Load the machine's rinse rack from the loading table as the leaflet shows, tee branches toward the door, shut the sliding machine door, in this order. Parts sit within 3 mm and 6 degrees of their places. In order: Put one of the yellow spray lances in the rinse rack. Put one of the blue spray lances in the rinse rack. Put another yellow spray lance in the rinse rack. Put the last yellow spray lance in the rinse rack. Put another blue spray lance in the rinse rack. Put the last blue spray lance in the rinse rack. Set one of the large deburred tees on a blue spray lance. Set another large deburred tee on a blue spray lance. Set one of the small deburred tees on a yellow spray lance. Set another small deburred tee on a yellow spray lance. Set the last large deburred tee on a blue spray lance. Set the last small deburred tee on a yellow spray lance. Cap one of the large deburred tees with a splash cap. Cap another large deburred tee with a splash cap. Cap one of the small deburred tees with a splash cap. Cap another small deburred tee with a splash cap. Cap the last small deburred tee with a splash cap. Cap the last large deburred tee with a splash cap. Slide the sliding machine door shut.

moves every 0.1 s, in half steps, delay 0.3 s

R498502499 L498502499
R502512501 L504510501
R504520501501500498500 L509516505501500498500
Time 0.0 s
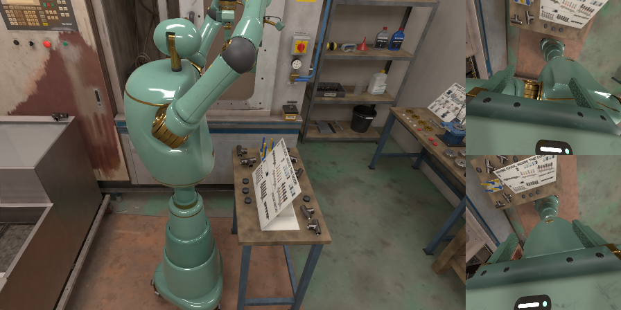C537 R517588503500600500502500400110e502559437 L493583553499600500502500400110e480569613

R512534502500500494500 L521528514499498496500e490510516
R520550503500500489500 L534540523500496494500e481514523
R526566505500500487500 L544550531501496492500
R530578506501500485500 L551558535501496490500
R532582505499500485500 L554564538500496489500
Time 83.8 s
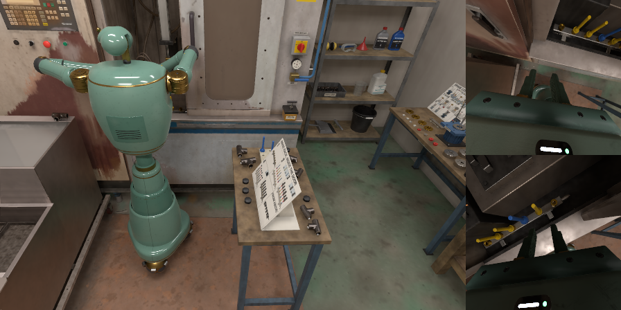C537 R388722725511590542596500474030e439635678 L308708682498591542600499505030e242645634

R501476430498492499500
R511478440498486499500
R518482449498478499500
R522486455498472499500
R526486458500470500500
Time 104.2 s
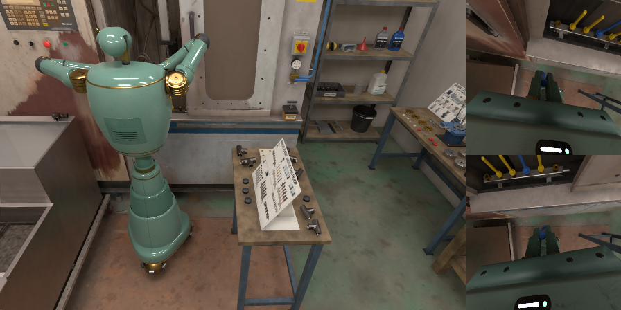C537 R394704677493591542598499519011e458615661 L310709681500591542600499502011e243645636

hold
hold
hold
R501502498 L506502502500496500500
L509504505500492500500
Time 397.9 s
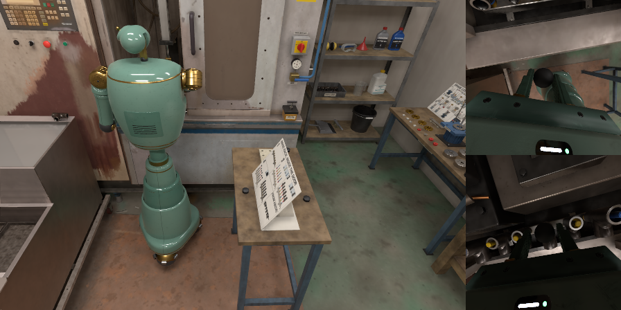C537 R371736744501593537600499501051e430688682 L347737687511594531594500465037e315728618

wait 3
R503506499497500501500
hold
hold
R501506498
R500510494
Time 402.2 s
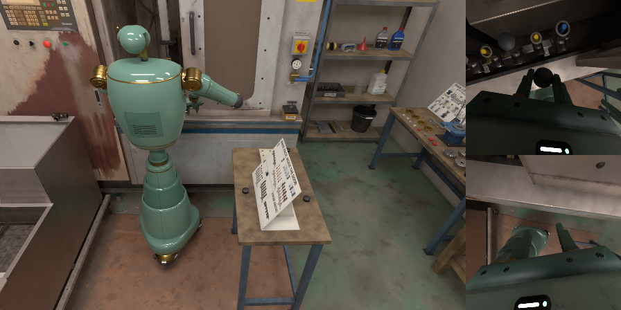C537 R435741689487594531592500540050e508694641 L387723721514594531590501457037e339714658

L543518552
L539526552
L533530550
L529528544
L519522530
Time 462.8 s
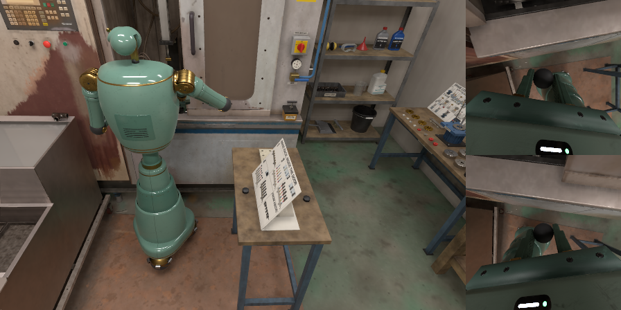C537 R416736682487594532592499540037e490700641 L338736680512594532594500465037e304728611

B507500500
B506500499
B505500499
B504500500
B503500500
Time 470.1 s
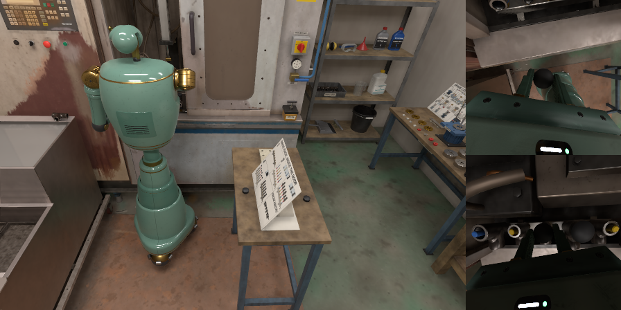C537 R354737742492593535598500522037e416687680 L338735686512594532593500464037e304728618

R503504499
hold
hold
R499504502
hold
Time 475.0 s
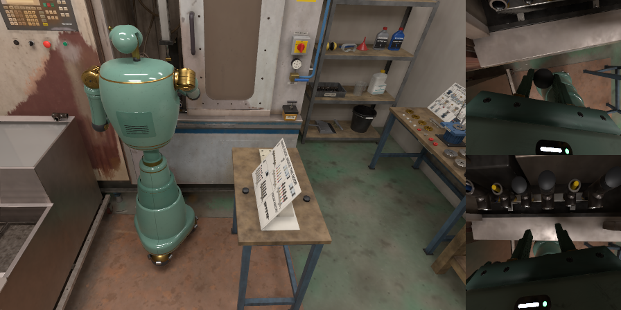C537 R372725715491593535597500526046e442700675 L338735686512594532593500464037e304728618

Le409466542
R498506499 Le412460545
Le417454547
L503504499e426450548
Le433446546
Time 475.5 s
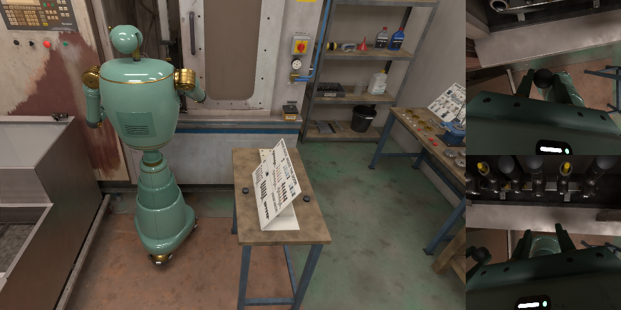C537 R379727708490594534595500530046e450702672 L338735686511594532593501464037e292724623

Le441442547
Le448442545
R515508486500496500500 L502504501e465454538
R537512467500492500500 L509500505500498500500e487474531
R551516452500490500500 L519494513500496500500
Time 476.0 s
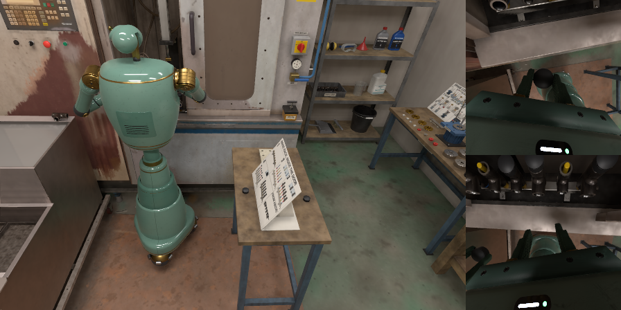C537 R379727708490594533595500530046e450702672 L338735687511594532593501464037e273711636

R554516449498488499500 L531488522500492500500
R556518456498490499500 L540486529501490498500
R559520466 L546482538501488498500
R563522474500498500500 L550482539500488500500
R569522480 L551482535500488500500
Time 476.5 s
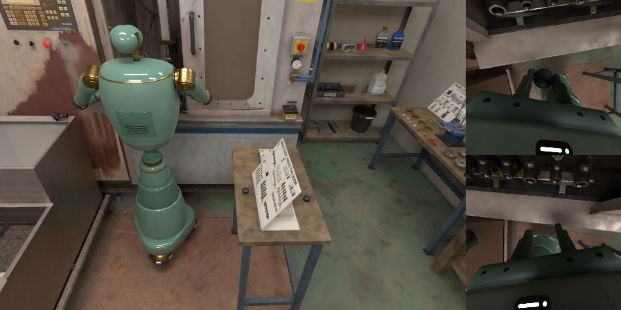C537 R388729699487594532593500537046e461704667 L342733689510594532595501468037e272705646

R572522483e565496449 L554482534501488498500
R570524483 L553482536503488499500
R568526482 L550482539503488499500
R569524484 L547484540501488498500
R563522484 L547490542500492500500
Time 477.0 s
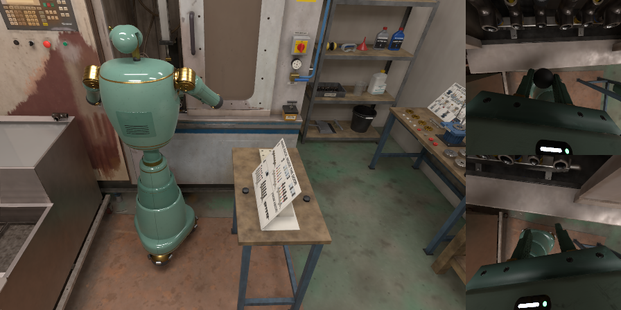C537 R406733693486594532592500539046e479704655 L355727699508594533598500478037e287704660

R556520486 L546498544500496500500
R545516488 L544504550
R531512492 L545508552
R516510497 L543510552
L543510552
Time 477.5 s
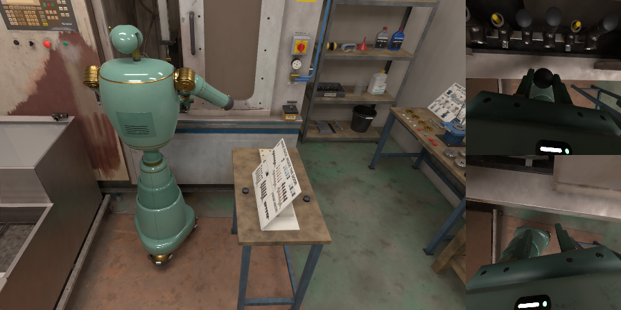C537 R423737689486594532592500540046e495697642 L368723711504594534599500487037e302700671

L543508552
L543506552
L541510553
L534514554
L525520556
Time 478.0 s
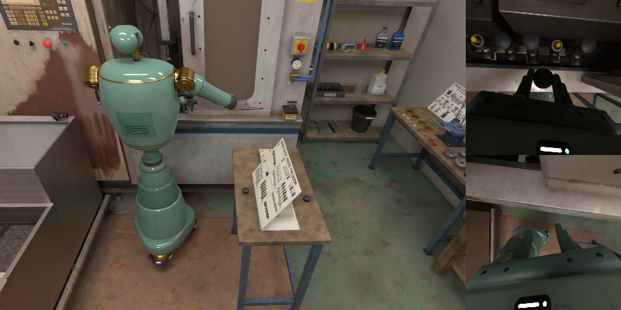C537 R427738688487594532592500539046e499695638 L380724725504594533599500487037e316697676

L515528554
L506536543
L501544526
L500542513
L499532502
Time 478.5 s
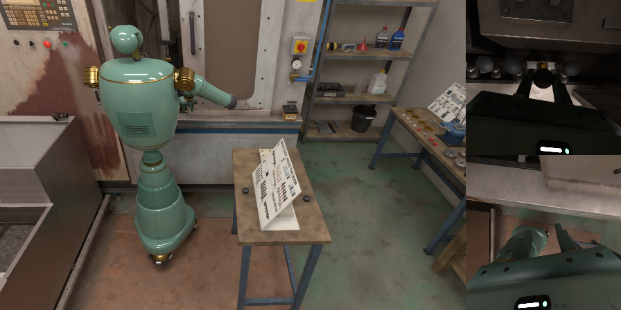C537 R427738688487594532592500539046e499695638 L388727740504594533599500487037e328690679

L498520499
L498512499
hold
hold
hold
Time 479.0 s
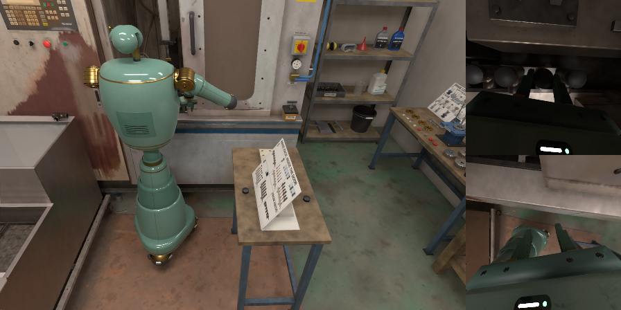C537 R427738688487594532592500539046e499695638 L388735743505594534599500487037e330691679

hold
hold
L500510500
hold
L501508498
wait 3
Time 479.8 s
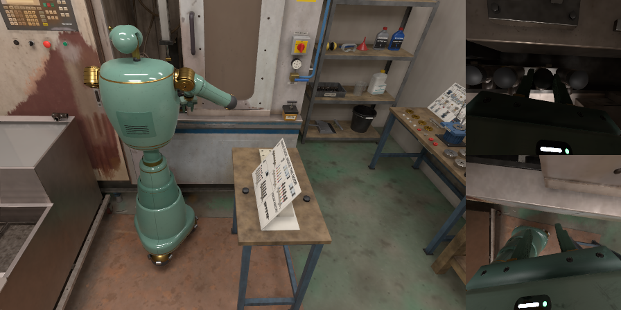C537 R427738688487594532592500539046e499695638 L388736743505594534599500487037e330691678

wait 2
L499508497
L499510497
L498512499
L500514500
L500514500
L500514500
L498512499
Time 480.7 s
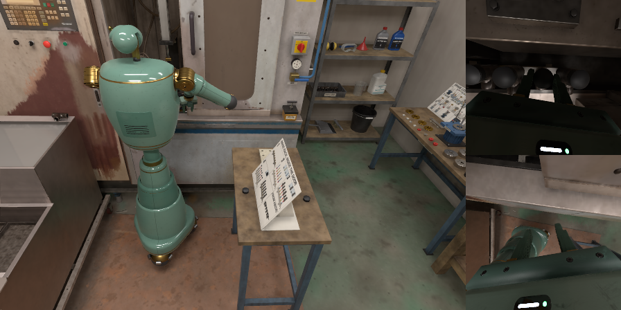C537 R427738688487594532592500539046e499695638 L388737743505594534599499487037e330691678

L501514498
L501514498
L501512498
L500510500
L500510500
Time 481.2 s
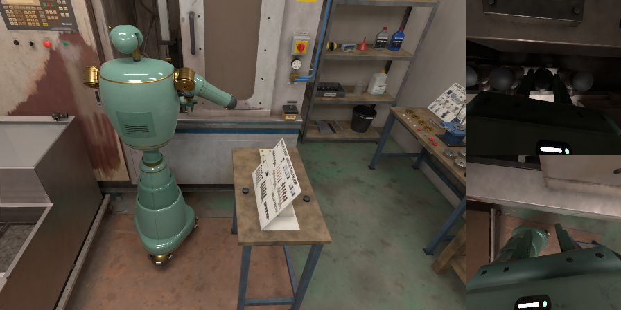C537 R427738688487594532592500539046e499695638 L388739743505594534599499487037e330692678

hold
hold
L500508500500500500515
L500508500500500500509
hold
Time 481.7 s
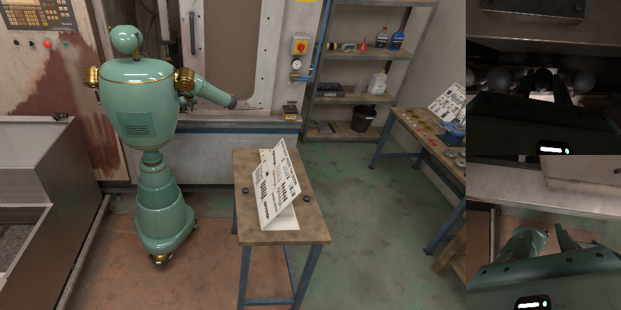C537 R427738688487594532592500539046e499695638 L388740743505594534599500487037e330692678

hold
hold
hold
L499498497
L499486497
L499466496
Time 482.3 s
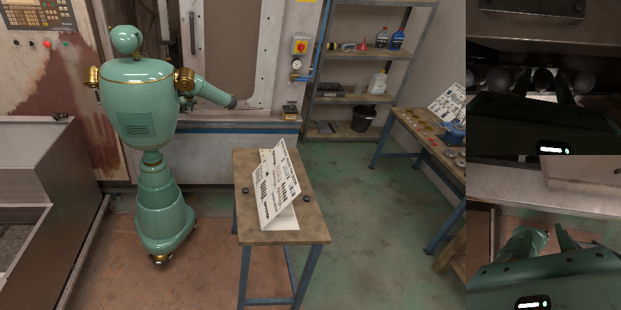C537 R427738688487594532592500539046e499695638 L388741743505594534599500487046e330692677

L500452494
L497446484
L496450469
L494464447
L489480430
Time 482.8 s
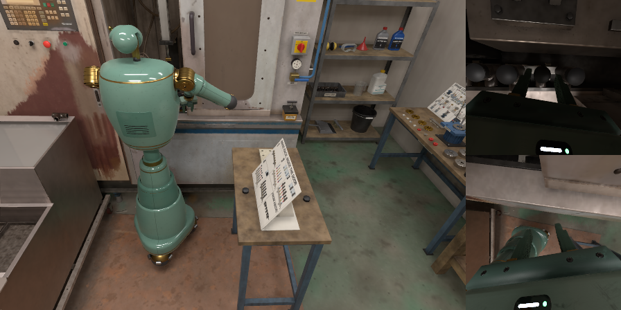C537 R427738688487594532592500539046e499695638 L388732742505594534599499487046e329691678

L483492424
L476496425500504500500e459526483
L462504433497508501500
L449512439497512501500
L444516442497514501500
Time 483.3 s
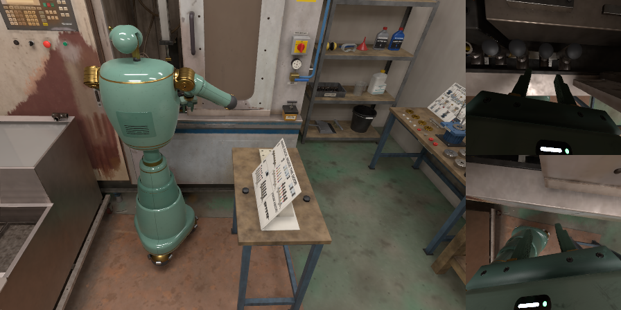C537 R427738688486594532592500539046e499695638 L386723726506593535599499486046e323696676

L442516443497514501500
L442518443497516501500
L442518441497516501500
L440520442497514501500
L439522446497512501500e433514457
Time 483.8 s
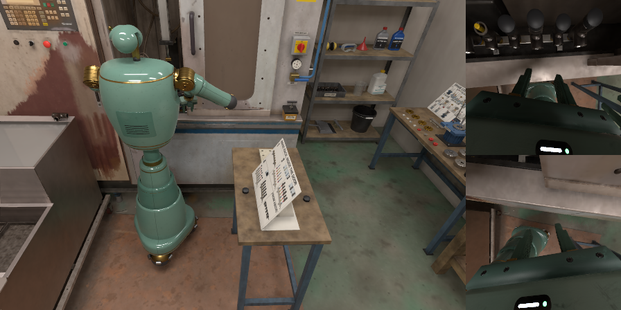C537 R427738688486594532592500539046e499694638 L372724710509594534597499475046e306703670

L436528454
L434536459
L432540463
L434542464
L441540468
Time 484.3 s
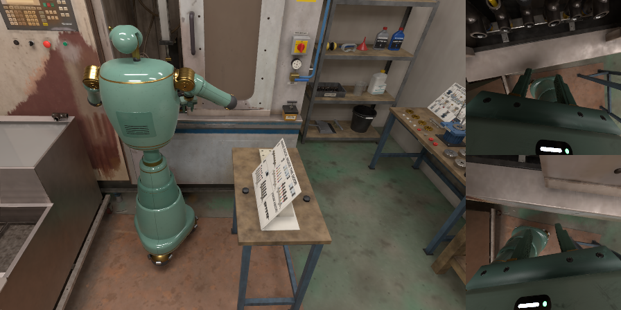C537 R427738688486594532592500539046e499695638 L356728696513594532594499465046e288706658

L450534474499502502500e454496443
R501506498 L464524481
L479518486
L489512494
hold
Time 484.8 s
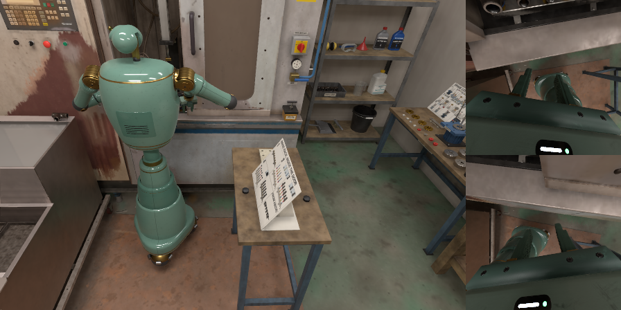C537 R427738688487594532592500539046e499694638 L340737688512594532593500464046e271706642

hold
hold
B499500500
B496500500
B491499500
B487499500
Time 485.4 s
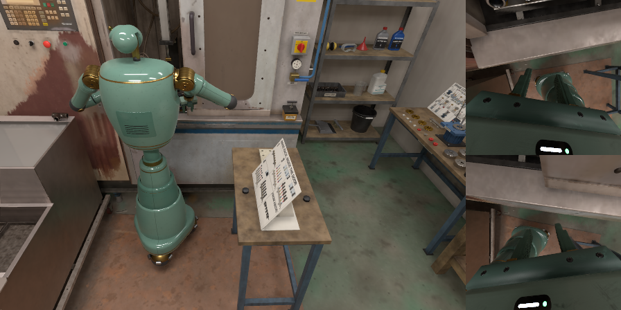C537 R427738688487594532592500539046e499694638 L338738687512594532593500464046e269706639

B482499500
B477498501
B473498501
L501504496 B469498500
B465497500
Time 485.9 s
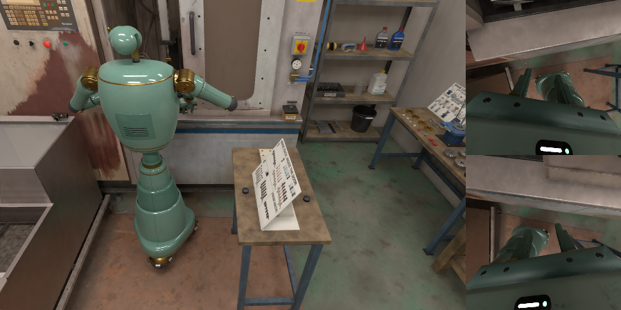C537 R428738683487594532592500539046e499694633 L339738682512594532593500464046e269706633

B460497501
R501504498 B456497501
B453496501
B449496501
B445496501
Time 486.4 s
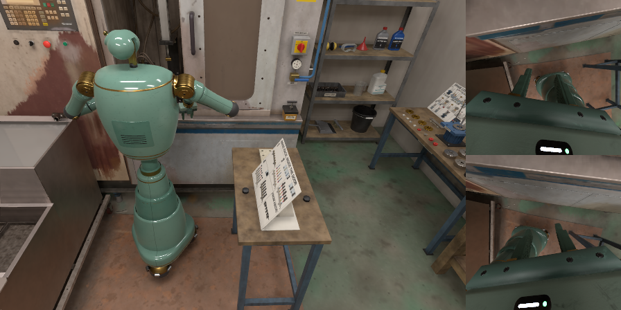C537 R429739663486594532592500540046e501694616 L341738662512594531594500465046e271706615

B442496501
B439496501
B437495501
B434495501
B432495501
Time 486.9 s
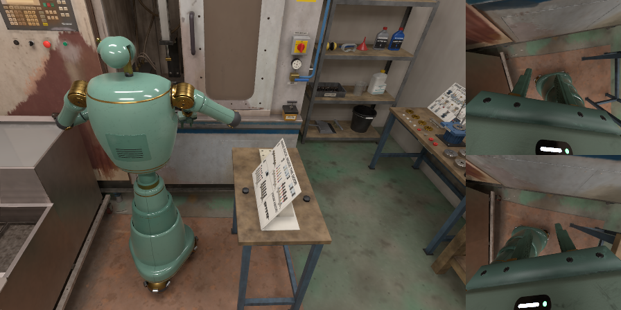C537 R431738637486594532592500540046e504694588 L343738636512594532594500465046e273706587

B430495501
B428495501
B427494501
B426494501
B425494501
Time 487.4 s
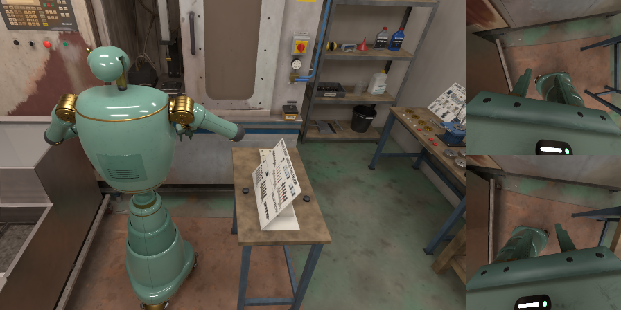C537 R435738598486594532591500540046e507694553 L346738596512594532594500465046e277706551

B425495501
B424495501
B424494501
B424494501
B425494501
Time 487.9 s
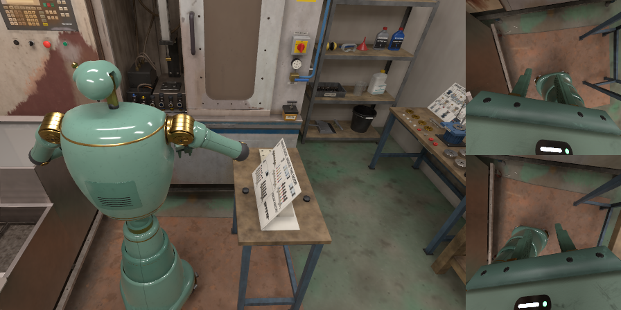C537 R439738558486594532591500541046e511694513 L350738555512594532594500466046e281706510

B426494501
B426495502
B428495502
B430495501
B432495501
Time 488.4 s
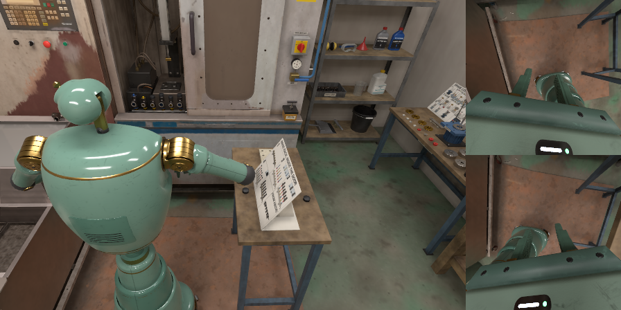C537 R443738518486594532591500541046e515694473 L354738515511594532594500466046e285706470

B434495501
B437495501
B439495501
B443496501
B446496501
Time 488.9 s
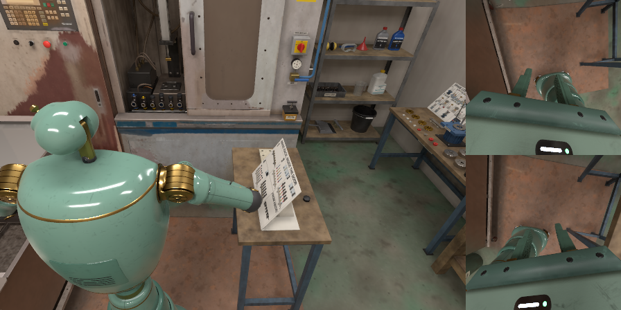C537 R446738481486594532591500542046e519694437 L358738478511594532594500467046e289706432

B449496500
R500504506498500499500 B452496500
B456497501
B461497501
B465497501
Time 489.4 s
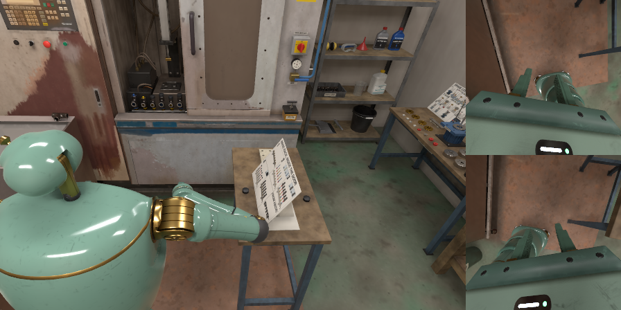C537 R449738452486593532591499542046e522695407 L361738448511594533594500467046e293706401

R499502497 B469498500
B473498500
B477498500
B482499501
B487499501
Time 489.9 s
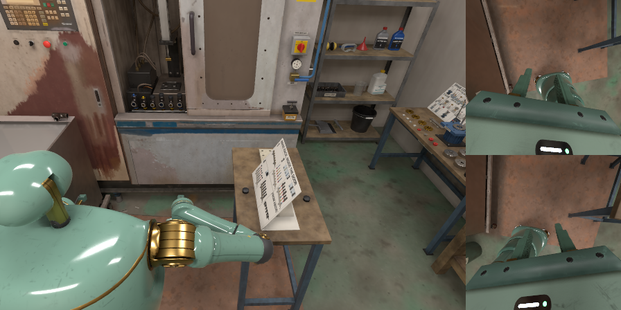C537 R452738431486594532591499542046e524695388 L363738428511594532594500467046e295706382

B491499500
hold
hold
B500498501
B499496501
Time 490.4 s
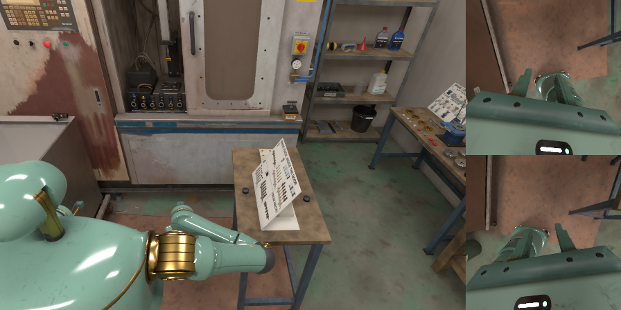C537 R452738424486594532591500542046e525695379 L364738421511594532594500467046e296706372

B499494501
B498492502
B498490502
B498488503
B497486503
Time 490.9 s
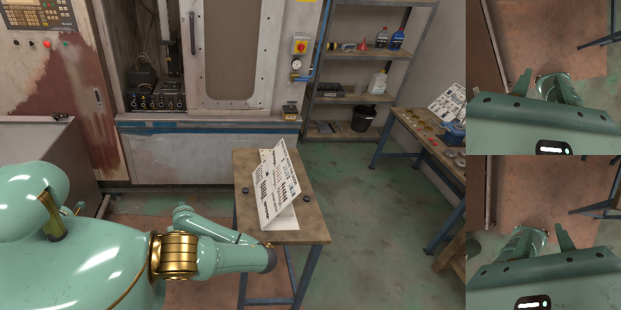C537 R454738424486594531591500542046e526695379 L366738420511594532595500467046e298706372

B496485503
B496483504
B496481505
B495479505
B495477505
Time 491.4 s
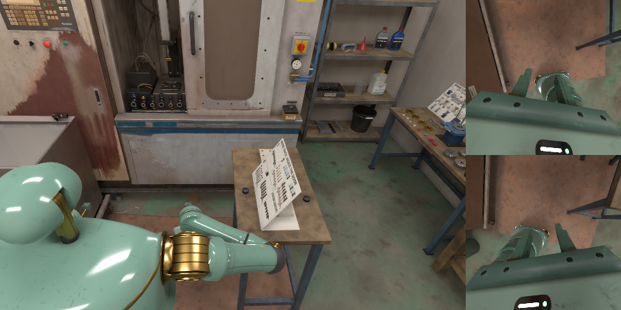C537 R460739424486594531590500543046e533695379 L371738419511594532595500468046e304706369

B495476505
B494474506
B493472506
B493471506
B493470507
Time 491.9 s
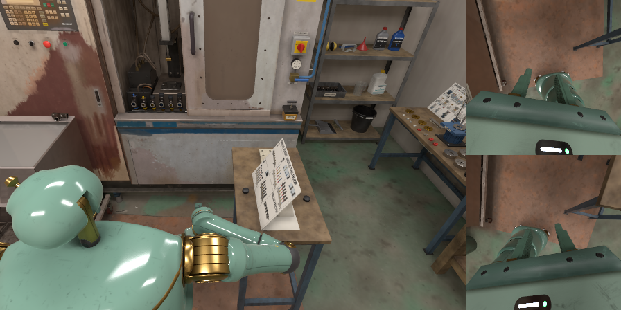C537 R471739423485594531589500545046e543695379 L383738416510594532595500470046e315706365

B493468508
B493466508
B492464508
B492463508
B492462508
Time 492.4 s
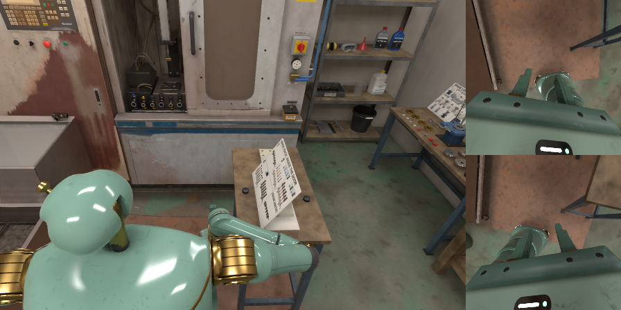C537 R485739421484594531588500547046e558695380 L397738412509594533596500473046e331706360

B491461509
B491460509
B491458509
B491457510
B490457510
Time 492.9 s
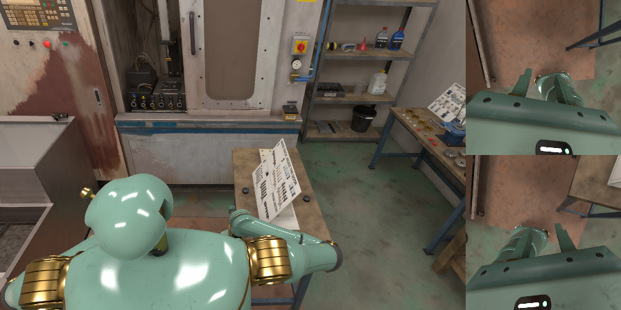C537 R503739420483594530586500550046e577695381 L415738409508594533597500476046e350706355

B490456510
B490454510
B490453511
B490453511
B489452511
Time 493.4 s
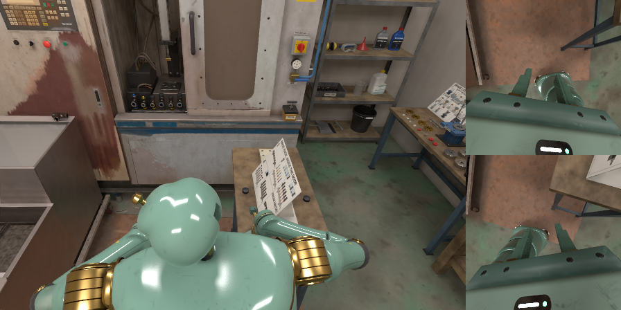C537 R522739420482594529585500553046e599695384 L434738405507594533598500479046e373706349

B489451511
B489451511
B489450511
B489450511
B489450511
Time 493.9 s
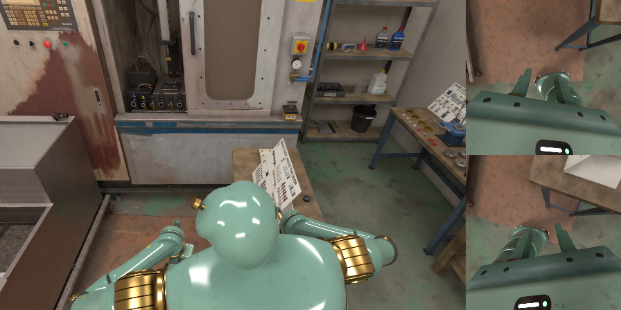C537 R547738420481594529582499557046e623695387 L460738402506594534599500483046e399706343

B489449511
B489448512
B489449512
B489449512
B488449511
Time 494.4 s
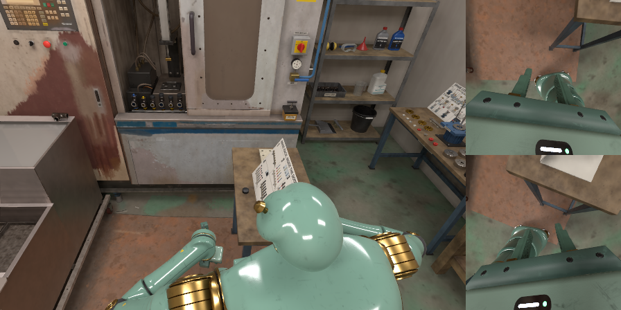C537 R571738422480594528580500560046e649695392 L485738400504594534599500488046e426706339

B488449511
B489449512
B489449512
B489449511
B489449511
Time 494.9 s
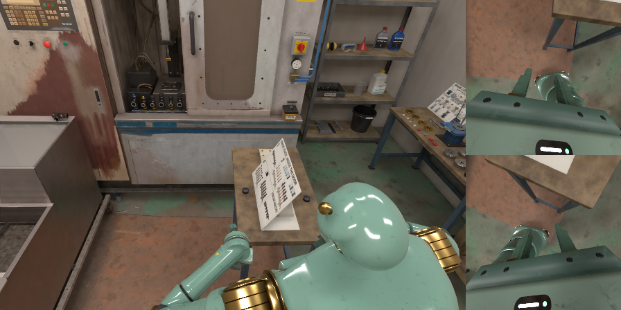C537 R595738424478594527577500564046e674695398 L510738399503594534600500492046e454706335

B489450511
B489451511
B489451511
B490452511
B490452511
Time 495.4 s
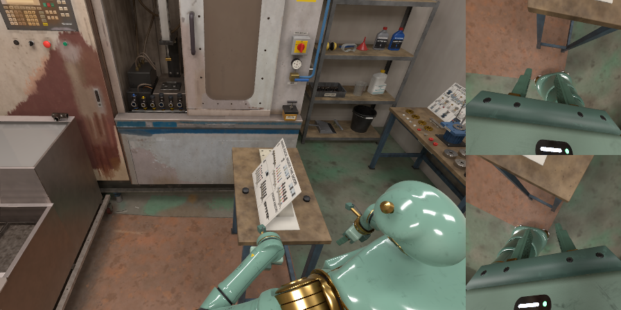C537 R619739428477594526574500567046e699695405 L535738399501594534600500496046e482706333

B490453511
B490454511
B490456510
B490457510
B490456510
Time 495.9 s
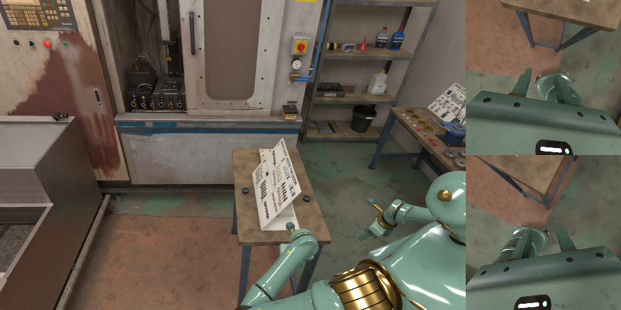C537 R643740434476594524572500570046e721696413 L560738402499594533600501500046e508705330

B491457509
B491459509
B491460509
B491462509
B492463508
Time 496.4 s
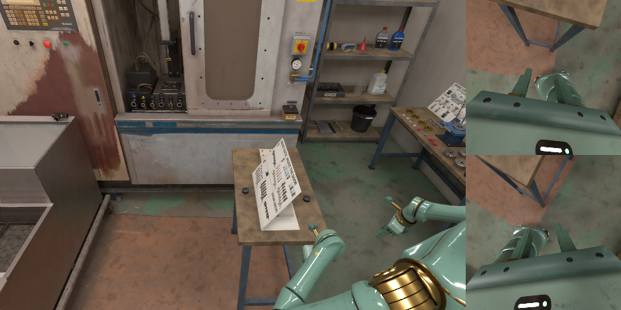C537 R662739438475594524569500572046e742696421 L581738402498594534600500504046e531705329

B492464508
B492465508
B493467507
B493468507
B493470507
